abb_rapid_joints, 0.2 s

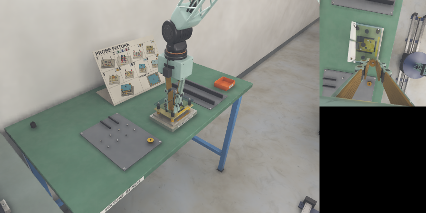R joints 10 41 100 0 39 -101, 807 -133 121, 0 0 -100, -100 -4 0, 25. Torso joints 155. Base. Camera 277 534 710, 55 -60 -57, -73 -68 1
MoveAbsJ [9.6,40.6,100.5,-0.4,38.8,-101.4], vmax, fine, tool0;
g_MoveTo 25.0;
Set_torso [155.0];
Set_base [0.0,0.0,0.0];

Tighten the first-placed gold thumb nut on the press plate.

MoveAbsJ [9.7,40.5,100.7,0.1,38.4,-81.5], vmax, fine, tool0;
g_MoveTo 10.3;
Set_base [0.0,-0.1,0.0];
